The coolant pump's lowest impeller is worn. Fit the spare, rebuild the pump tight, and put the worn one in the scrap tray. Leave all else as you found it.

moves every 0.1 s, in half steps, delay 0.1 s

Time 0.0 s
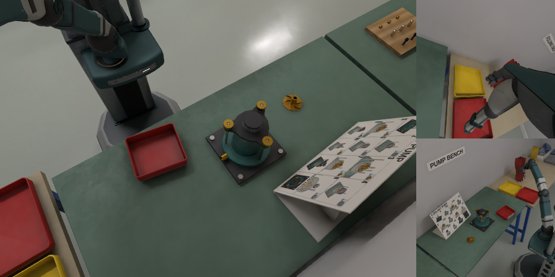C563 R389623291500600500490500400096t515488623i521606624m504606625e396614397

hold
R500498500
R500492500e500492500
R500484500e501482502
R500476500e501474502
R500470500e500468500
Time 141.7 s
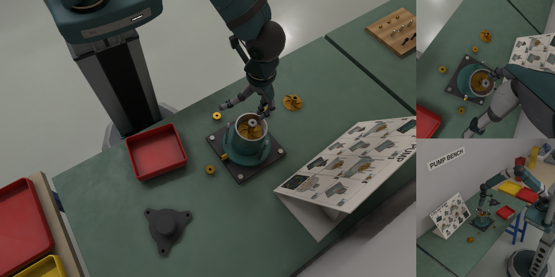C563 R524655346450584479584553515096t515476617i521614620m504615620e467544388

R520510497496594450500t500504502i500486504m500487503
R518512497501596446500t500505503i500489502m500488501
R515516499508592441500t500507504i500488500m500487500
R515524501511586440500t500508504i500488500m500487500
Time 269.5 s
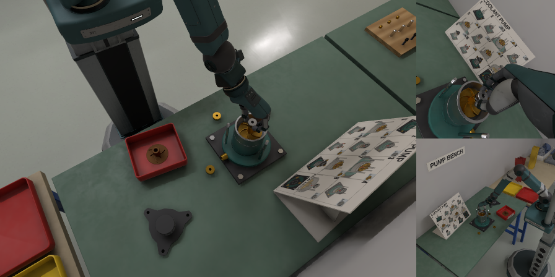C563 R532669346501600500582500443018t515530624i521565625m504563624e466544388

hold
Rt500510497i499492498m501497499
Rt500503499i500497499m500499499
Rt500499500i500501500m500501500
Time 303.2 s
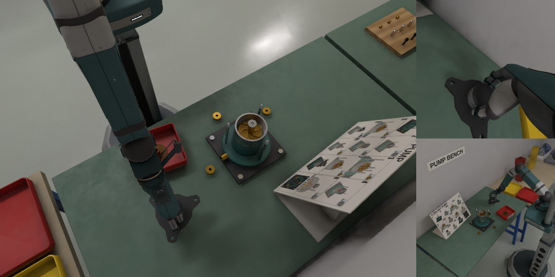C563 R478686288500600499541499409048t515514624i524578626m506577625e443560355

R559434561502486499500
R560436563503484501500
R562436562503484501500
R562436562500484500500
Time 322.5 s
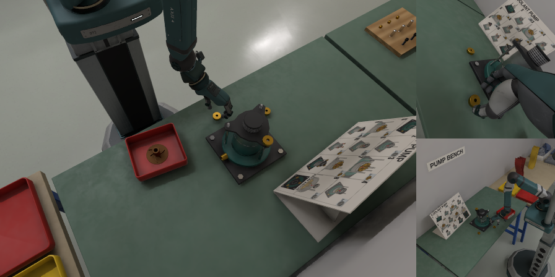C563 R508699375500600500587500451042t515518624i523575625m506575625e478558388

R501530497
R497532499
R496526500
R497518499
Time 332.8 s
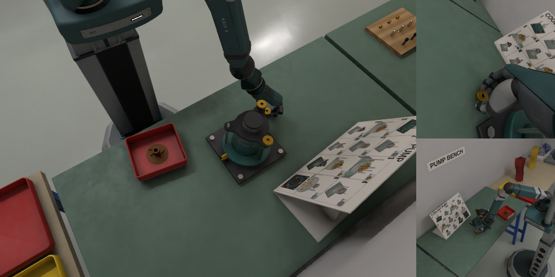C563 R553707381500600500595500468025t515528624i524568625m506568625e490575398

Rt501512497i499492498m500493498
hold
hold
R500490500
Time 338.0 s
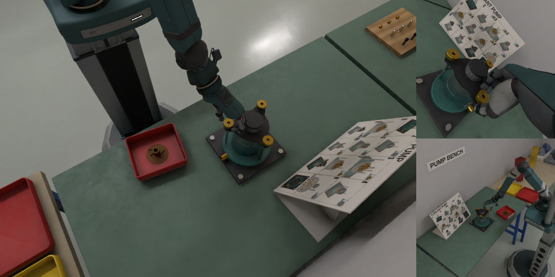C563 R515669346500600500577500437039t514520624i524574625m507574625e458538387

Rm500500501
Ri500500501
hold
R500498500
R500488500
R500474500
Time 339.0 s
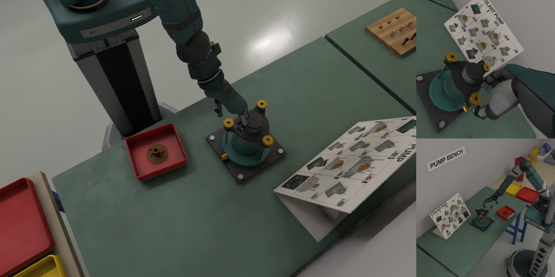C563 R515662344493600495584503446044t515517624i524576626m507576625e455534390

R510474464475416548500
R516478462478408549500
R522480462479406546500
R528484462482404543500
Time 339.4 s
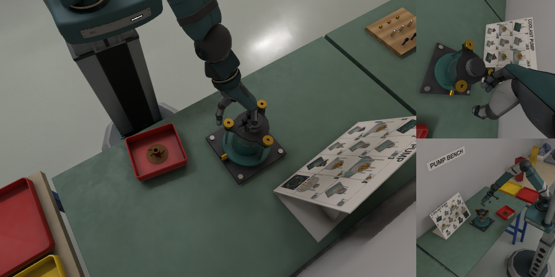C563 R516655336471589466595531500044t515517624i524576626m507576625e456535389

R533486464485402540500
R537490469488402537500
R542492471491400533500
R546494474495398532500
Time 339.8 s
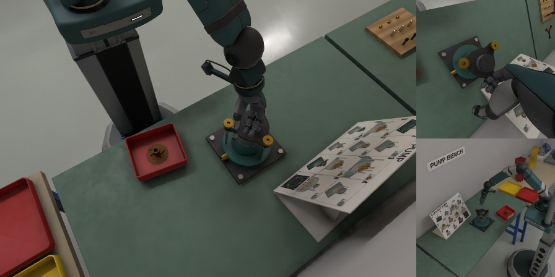C563 R524652327483576437560558554044t515517624i524576626m507576625e462542386

R550496479498398529500
R552502485501398525500
R548506492502404523500
R542508497505414518500
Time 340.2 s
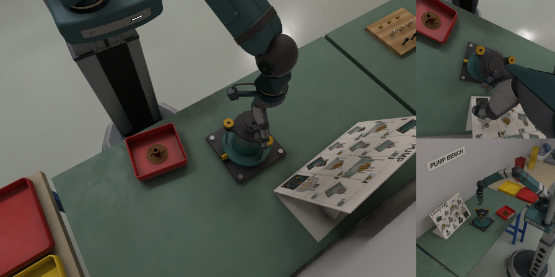C563 R536651323516574435494566575044t515517624i524576626m507576625e469551382

R530506499505432513500
R517504500505454509500
R509504501503474503500
R504502500500488500500
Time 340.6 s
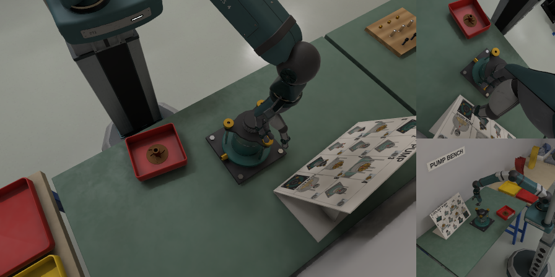C563 R543652323537580453451560563044t515517624i524576626m507576625e474559380

hold
hold
hold
Rt500497501i499504501m499496498
Rt500488502i497514501m498482488
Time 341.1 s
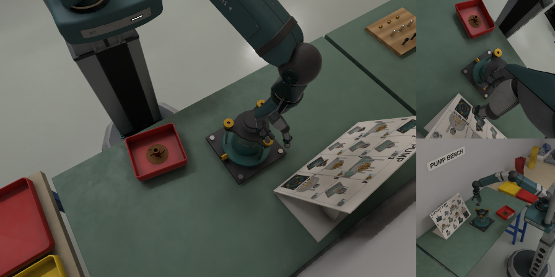C563 R544653324540580455447560560044t515517624i524576626m507576625e474560380

Rt500478501i495523500m499470468
Rt500475498i494524497m500474458
Rt500482497i494516496m501485465
Rm501496482
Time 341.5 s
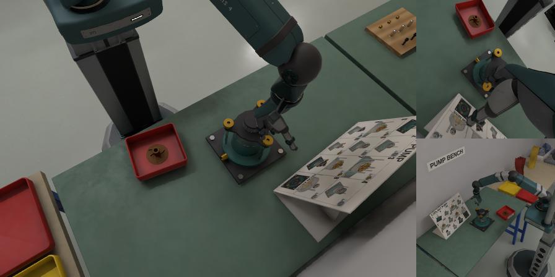C563 R544653324540580455448560560064t515494625i518601626m505545589e474560380

Rm501498493
Rm500500495
hold
R500512500
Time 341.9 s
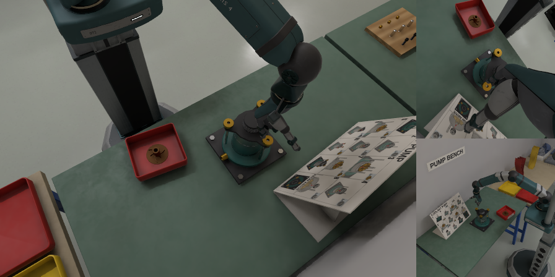C563 R544653324540580455448560560069t515488623i515601625m506543576e474560380

R501528502m500500499
R500534500
R502530499
R508520499
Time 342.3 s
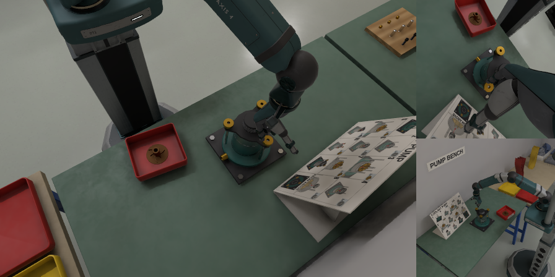C563 R544658324540580455448560560069t515488623i515601625m506543574e475562380

R519510499500506500500i500505498
R514504497500546500500i498505498
R497502497499590498500i497504498
R487502501497614499500
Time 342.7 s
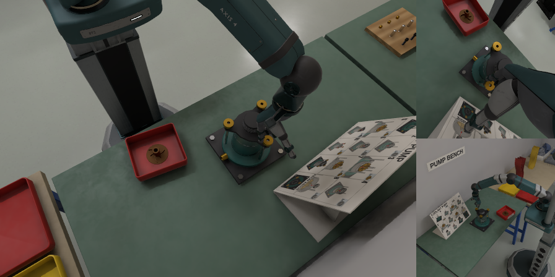C563 R544660323528581448461559571072t515488623i521606624m506543574e477566379

R485504501497622499500i494501499
R487504505497624499500i493500499
R486502508497622497500
R489500511497622497500i492497500
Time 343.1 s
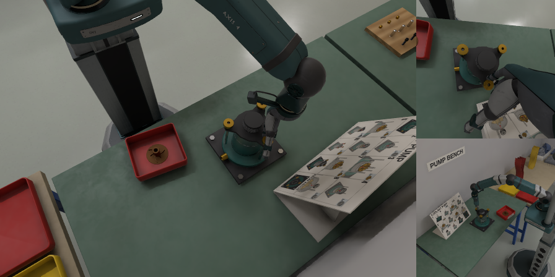C563 R538660325477580445529560575073t515488623i519609623m506543574e478569378

R490502512497622497500i492496501
R492502512497624499500i492495501
R492500512499622498500i494494501
R493498515499622498500
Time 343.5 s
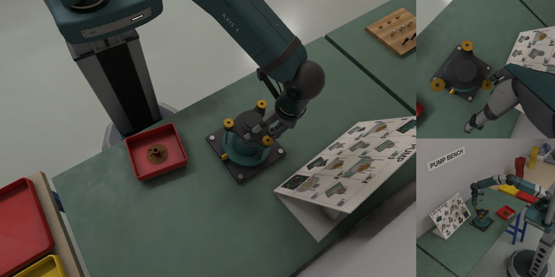C563 R535660330442580482576560524074t515488623i512610621m506543574e477569377

R497498520500622500500i499491503
R502500523500622500500i501491504
R506502521500620500500i502490504
R509502518500620500500i503490504
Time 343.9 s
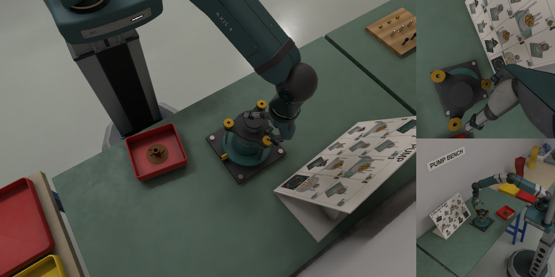C563 R536660336450580533566560455073t515488623i510609621m506543574e476566377

R509502518503620501500i503490504
R513502517503620501500i503490504
R517502517503620501500i503489504
R521502511503620501500i503489504
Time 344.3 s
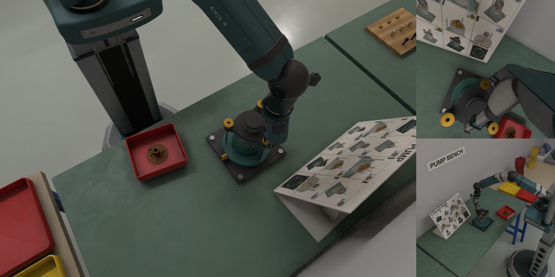C563 R541660338495580559508560420073t515488623i514608622m506543574e474562378

R524502508503620501500i502488504
R525502503503620501500i501487504
R524504502503620501500i500485505
R522504496501620502500
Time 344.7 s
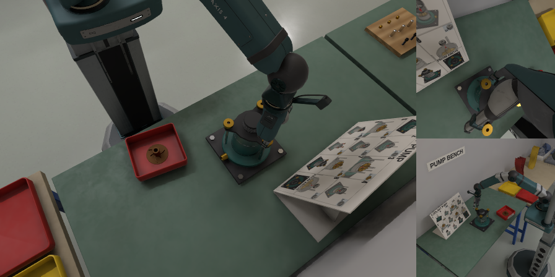C563 R547660337544580542443560444074t515488623i517611622m506543574e474560380

R522504490501620502500i499481506
R522504485500618500500i499481506
R521502483497608499500i500481506
R521498511497530499500i502481505
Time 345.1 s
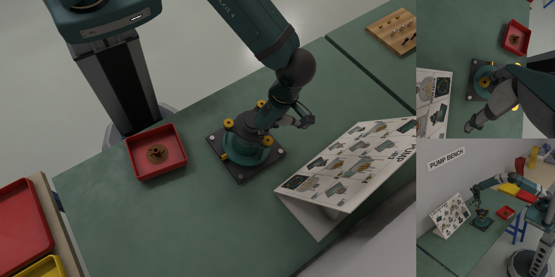C563 R550660333559581494420559509072t515488623i513608623m506543574e476562381

R518492542499440496500
R492486546499392496500
R462484534499382498500i500507499
R449486511500380500500i499514497
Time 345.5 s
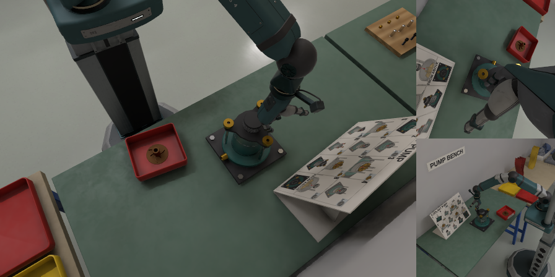C563 R551659341557580519424560475064t515488623i516590627m506543574e476559384

R454492496500380500500i499513497
R463498486500380500500i500508498
R471500479500380500500
R479500472500380500500
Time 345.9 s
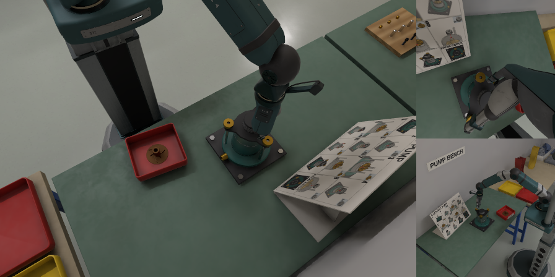C563 R540657341521580556472560425071t515488623i515604624m506543574e471554382

R485500467500382500500
R495500470500382500500
R503500475500380500500
R509500479500380500500
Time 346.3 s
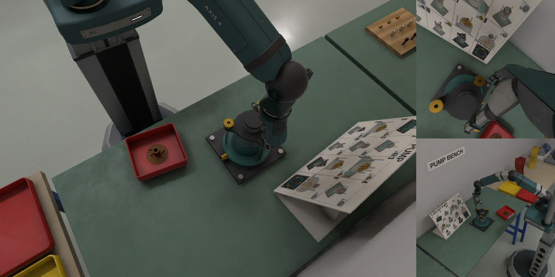C563 R536657335470580552540560431072t515488623i515606624m506543574e472561377

R514500486500382500500
R514502492500382500500
R512502498500386500500
R506500500500426500500
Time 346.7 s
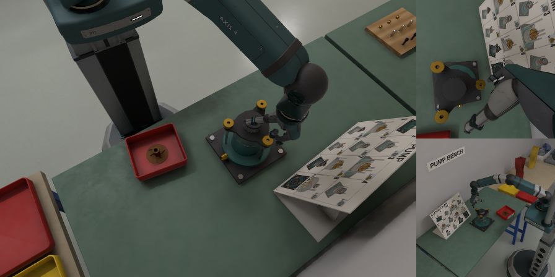C563 R537657330441580509579560487072t515488623i515606624m506543574e477570376

R504498500500472500500
R500500500
hold
hold
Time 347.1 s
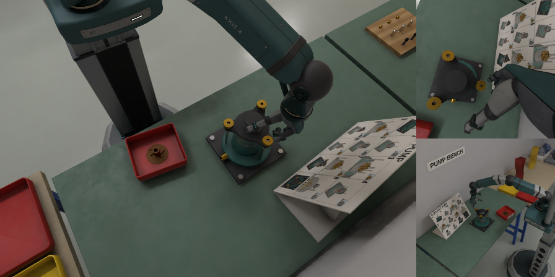C563 R538657330440580496580560506072t515488623i515606624m506543574e478571377

hold
R501500502500450500500
R503500503500402500500
R502500506500384500500
R496500501500382500500
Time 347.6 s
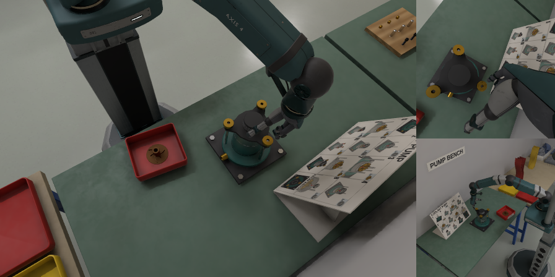C563 R538658329445580475573560533072t515488623i515606624m506543574e479570378

R492500497500380500500
R493502492500380500500
R496506489500382500500
R500512483500382500500
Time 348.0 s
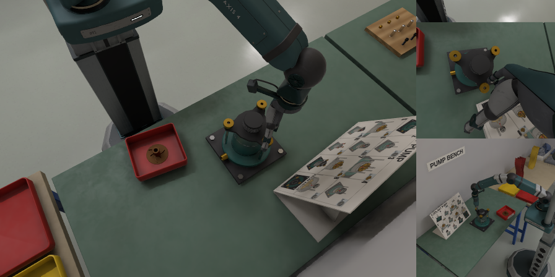C563 R539658328485580442520560577072t515488623i515606624m506543574e477564381

R509512479500382500500
R520510480500390500500
R527508487500430500500
R526506495500482500500
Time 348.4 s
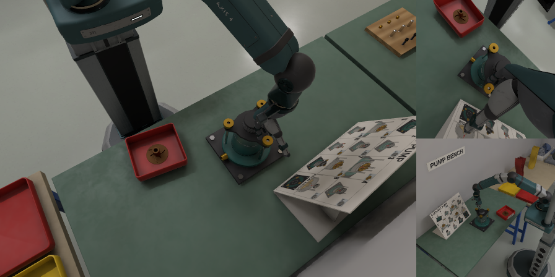C563 R543660324534580450455560566072t515488623i516606624m506543574e476563379

R507500497500546500500
R490500497500594500500i497496501
R483500500499616498500i497495502
R482500505497622499500i496493502
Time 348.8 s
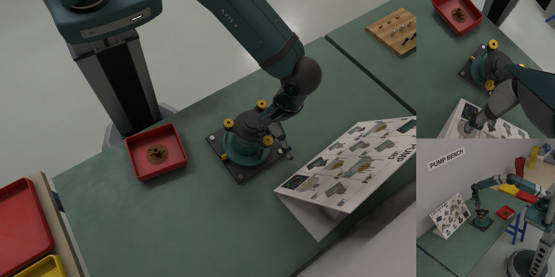C563 R543661323521580445470559575074t515488623i519610622m506543574e477567379

R484500508497624499500
R485500510497624499500i495492503
R487500511497624499500i495492502
R487500511497624499500i494491503
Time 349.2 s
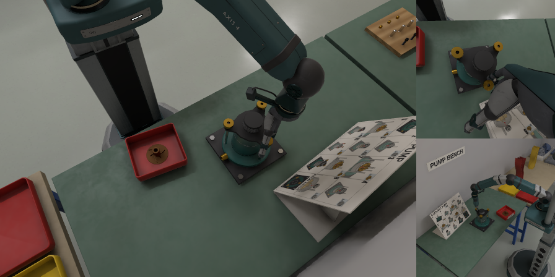C563 R537661326470580448538560570073t515488623i519609623m506543574e478568378

R492500512497622499500i494490502
R494500513497622499500
R496500512499624498500i494489503
R497498514499624498500
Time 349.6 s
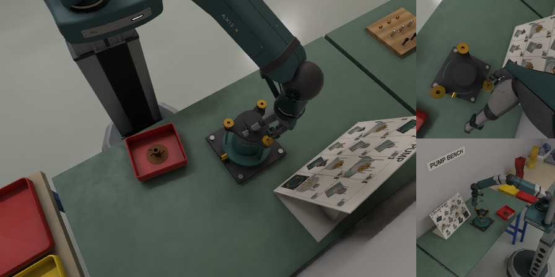C563 R535661331440580489578561515073t515488623i516609622m506543574e477568377

R500498517500624500500i497487504
R505498519500622500500i499486504
R509498518500622500500i500486504
R511498517501622502500i501486504
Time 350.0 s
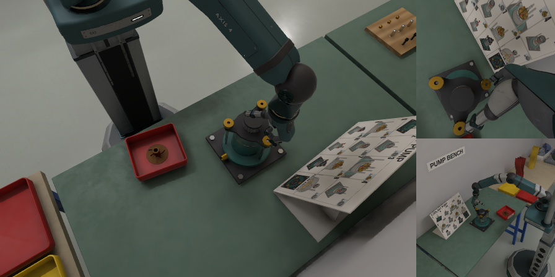C563 R537661336455580539560560447073t515488623i512608622m506543574e475565377

R513498517501622502500i502486504
R516498513500622500500
R521498511500622500500i503485505
R524498508501622502500i502484505
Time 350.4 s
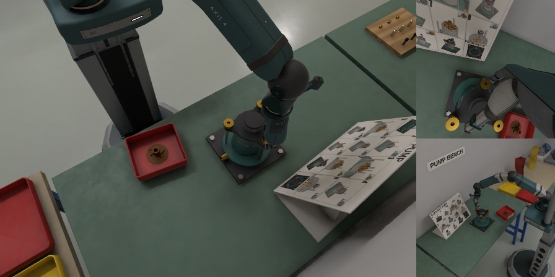C563 R542660339503580560497560420073t515488623i513608622m506543574e474561378

R525500503501620502500i503483505
R523502500500620500500i502481505
R525500493500620500500i502480505
R527500487500620500500
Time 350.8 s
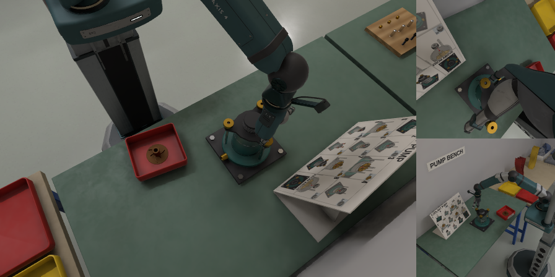C563 R547660337548580536436560452073t515488623i515610622m506543574e474560380

R525500482500622500500
R521498481497604499500
R519496512497522497500i503481505
R513492544499434496500i504483505
